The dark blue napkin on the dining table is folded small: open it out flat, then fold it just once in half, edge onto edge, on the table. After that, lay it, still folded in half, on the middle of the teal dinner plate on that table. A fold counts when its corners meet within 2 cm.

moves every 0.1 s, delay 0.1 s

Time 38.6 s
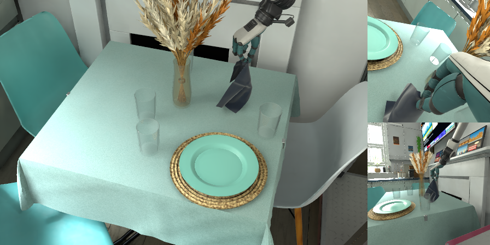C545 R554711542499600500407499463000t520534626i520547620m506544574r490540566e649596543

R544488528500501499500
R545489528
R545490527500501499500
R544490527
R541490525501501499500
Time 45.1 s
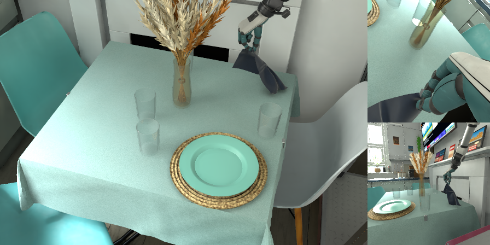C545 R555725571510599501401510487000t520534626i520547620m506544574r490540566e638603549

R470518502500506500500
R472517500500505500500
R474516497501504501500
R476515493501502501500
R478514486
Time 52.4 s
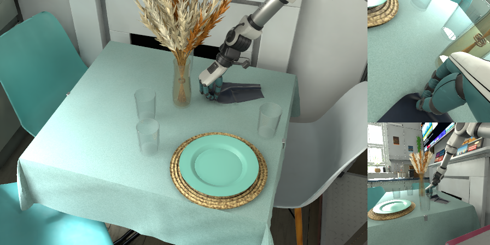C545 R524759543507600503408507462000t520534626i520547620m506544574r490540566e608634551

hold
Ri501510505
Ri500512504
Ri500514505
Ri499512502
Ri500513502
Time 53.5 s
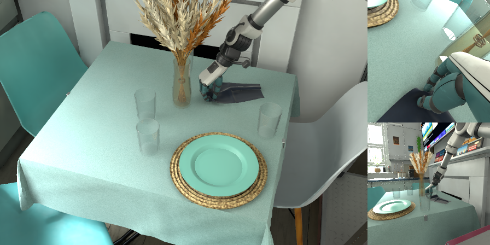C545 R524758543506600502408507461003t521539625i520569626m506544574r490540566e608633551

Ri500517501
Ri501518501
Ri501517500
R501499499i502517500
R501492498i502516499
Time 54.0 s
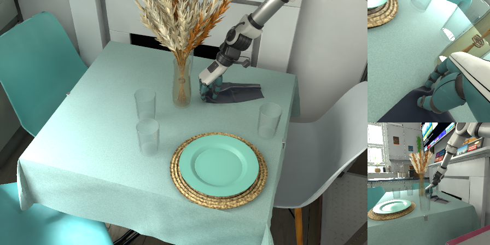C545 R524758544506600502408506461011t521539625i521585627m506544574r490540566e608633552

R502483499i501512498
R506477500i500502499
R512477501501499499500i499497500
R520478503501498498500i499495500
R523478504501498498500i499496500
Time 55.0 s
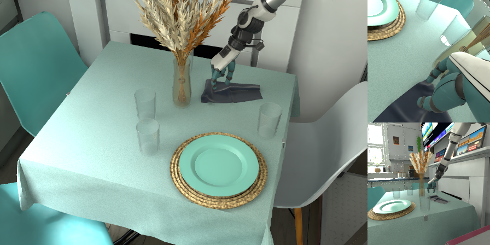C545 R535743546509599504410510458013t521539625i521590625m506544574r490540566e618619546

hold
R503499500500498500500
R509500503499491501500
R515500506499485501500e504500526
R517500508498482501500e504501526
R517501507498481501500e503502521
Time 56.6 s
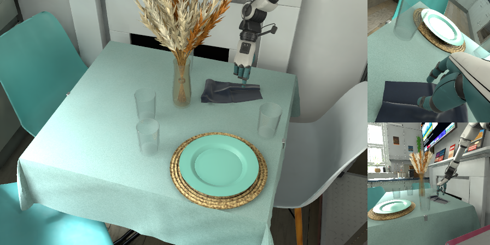C545 R557746556501600502471502404013t521539625i521590625m506544574r490540566e622622568

R517502507499482500500
R515504506498484500500
R511506504499487501500
R508511503499490500500e495510509
R505517501500495500500
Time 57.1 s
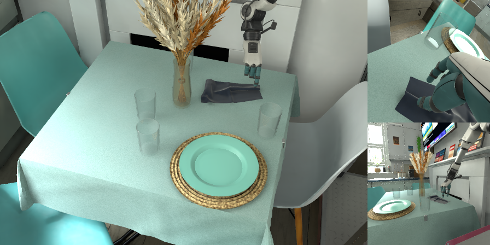C545 R564749559500600500500500400013t521539625i521590625m506544574r490540566e620626572

R502519500
R501514498
R501509499
R501507499
R500506499
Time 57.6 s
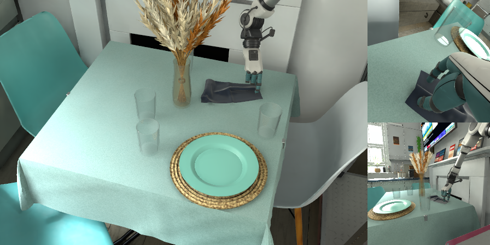C545 R565758560500600499503499400013t521539625i521590625m506544574r490540566e617631574

hold
Rt500499500
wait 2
Rt499490500
Rt499482500
Rt497470502
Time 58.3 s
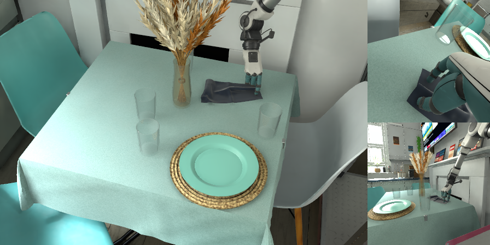C545 R565759560500600500503500400017t521534624i521590625m506544574r490540566e617632574

R501500500500500500500t495461501
Rt496468500
Rt495466496
Rt498484497
Rt500494499
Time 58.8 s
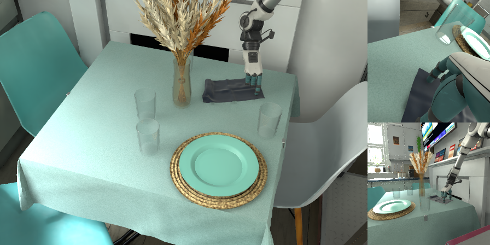C545 R565759560500600500503500400061t515490624i521590625m506544574r490540566e616632574

Rt501503501
hold
hold
R505500498500501500500
R511500497500502500500
R517500495500503500500
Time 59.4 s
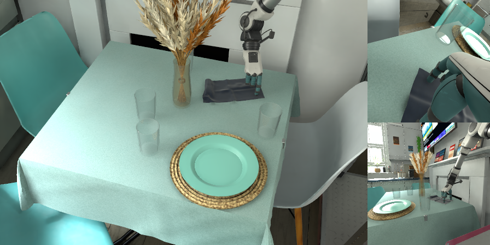C545 R566759560500600499502499400060t515492624i520590625m506544574r490540566e617631575

R519500494500504500500
R521500494501504500500
R521500494500504500500
R520501494500504500500e509494507
R518500495500503500500
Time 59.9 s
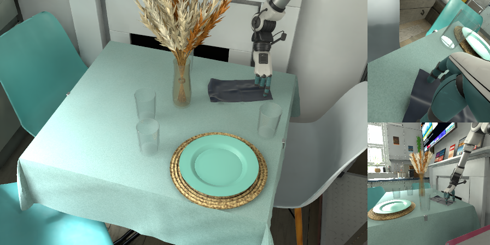C545 R576759557500600499495499400059t515492624i520590625m506544574r490540566e622626576

R512500497
hold
hold
R502490498
R501480498500501499500
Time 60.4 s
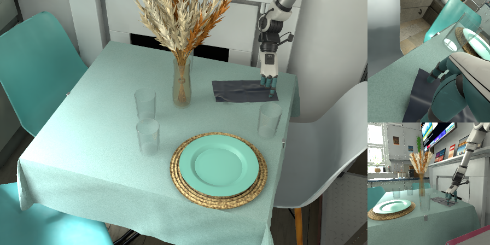C545 R579759556500600499493499400059t515492624i521590625m506544574r490540566e624624576

R498478498500504499500
R495482499500507500500
R494486500499512499500
R492490500499516498500
R491493499498518498500
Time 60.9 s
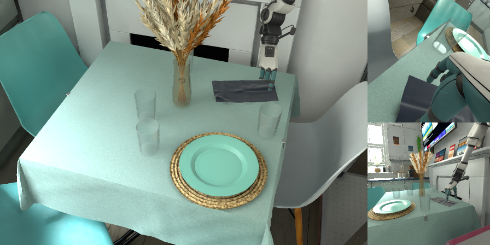C545 R577750556501600498479498402059t516493625i521589625m506544574r490540566e629618574

R491494499498518499500e506497505
R491494500499519499500e507497505
R490493499499519499500
R490493499498519499500
R491494499498518499500
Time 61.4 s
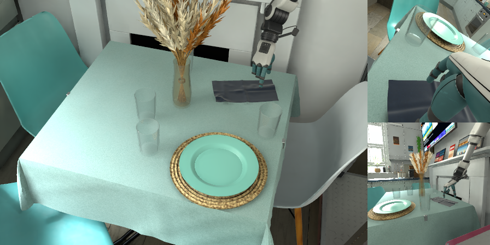C545 R572747556503600494446497416059t516493625i521589625m506544574r490540566e632616575

R490494499498518498500
R490494499499518498500
R490494499499518499500
R491494499499518499500
R491493500498518499500
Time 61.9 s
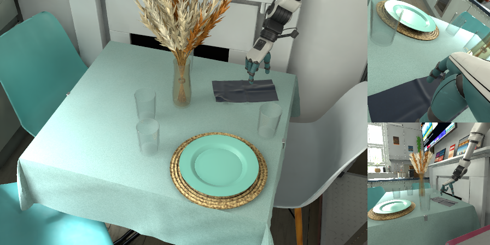C545 R566745556504599490421497439059t516493625i521589625m506544574r490540566e634613573

R491493499498518499500
R491494499499519498500
R491494499499519498500
R490493499499518499500
R490493499499518499500
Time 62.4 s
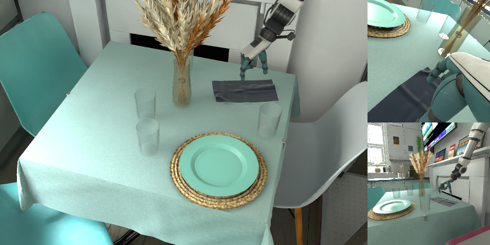C545 R561742556503599485405498470059t516493625i521589625m506544574r490540566e636611571

R491494499498518499500
R492494499498517499500
R495496499500510499500
hold
hold
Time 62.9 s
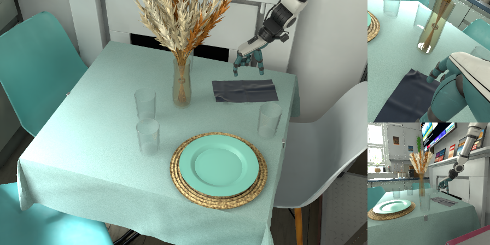C545 R556740556501598482400500496059t516493625i521589625m506544574r490540566e635609565

hold
R501498499
hold
R500498499
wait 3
Rt502512500i500497500
hold
Rt502511499i500498500
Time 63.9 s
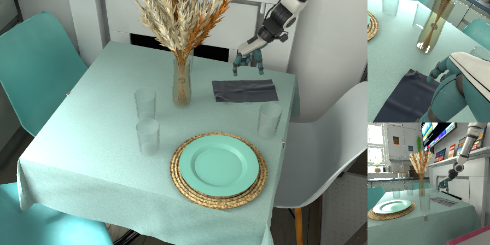C545 R556740556501598483400500496051t517500625i521588625m506544574r490540566e635609565

hold
R501498498
hold
hold
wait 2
R500508500
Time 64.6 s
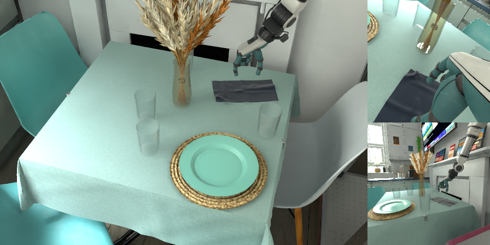C545 R556740556501598483400500496044t519507624i521587625m506544574r490540566e635609565

R500518501
R500525501
R500527502
R500525502
R500520501
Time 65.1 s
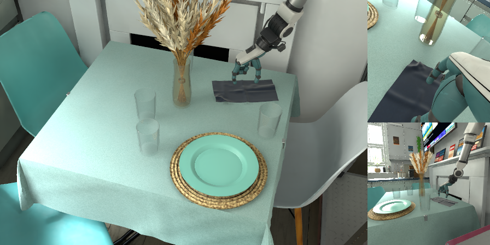C545 R556753557501598483400500495044t519507624i521587625m506544574r490540566e625617563

R500514500
R500509500
R501506499
R501506499
hold
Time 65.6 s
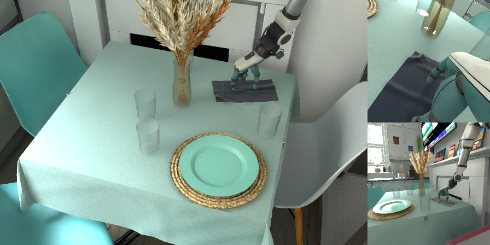C545 R556759557501598483400500496044t519507624i521587625m506544574r490540566e620621563

R500500499
Rt497500501
Rt495501501
Rt492501501
R501501499500500501500t491502500
Rt490503499
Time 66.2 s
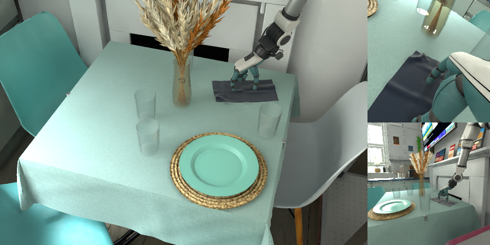C545 R555759557501598482400500496044t517506625i521587625m506544574r490540566e620621562

Rt491503498
Rt492503498
hold
hold
Rt498503500i500492500
Rt503502501i501488501
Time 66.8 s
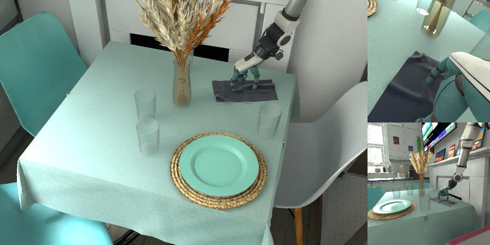C545 R556759557501598483400500496044t513507623i521587625m506544574r490540566e620621562

Rt505501501i502486500
Rt507517501i501486499
Rt506519501i501484498
Ri499487498
R501502498i499488498
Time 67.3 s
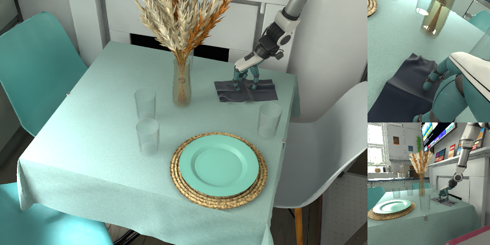C545 R556759557501598483400500496025t518514625i523565625m506544574r490540566e621621563

Ri498489497
Ri498489497
Ri499489497
hold
hold
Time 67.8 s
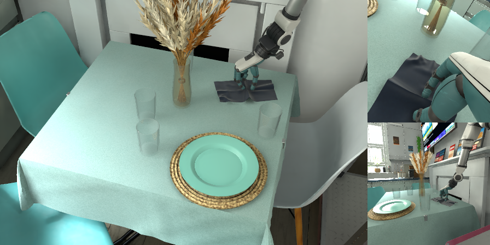C545 R556759557502598483400501495014t519517626i520548621m506544574r490540566e621621563

hold
Rt502513499
Rt502520499
hold
hold
hold
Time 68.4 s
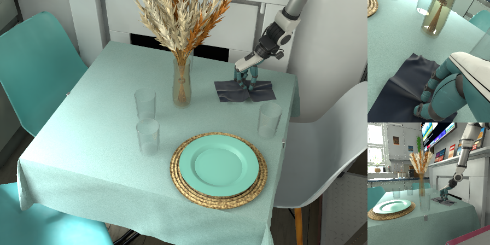C545 R556759557501598483400501495001t521529626i521546620m506544574r490540566e621621563

hold
hold
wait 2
R501501499500501506500
R502501499499502510500
R503500499500502512500t500507499
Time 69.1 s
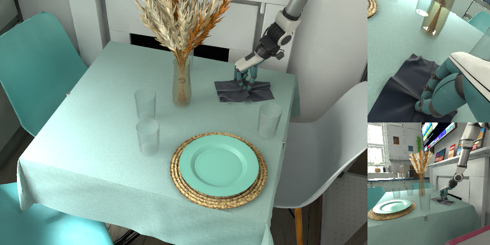C545 R556758557496598482400495496000t521532626i521546620m506544574r490540566e620621561

R503500499500502511500t500508499
R502500499500501508500t500510498
Rt501512498
Rt501513497
Rt501514497
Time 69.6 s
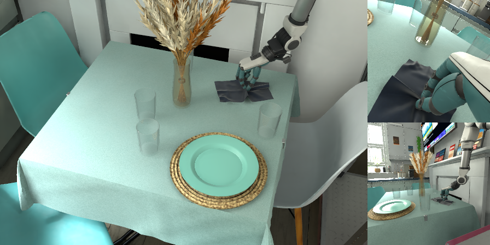C545 R556758557483597482402483498000t522535626i521548621m506544574r490540566e618623559

Rt501514496
Rt501515496i500512503
Rt501515496i499511502
Rt501515496i499511502
Ri500512502
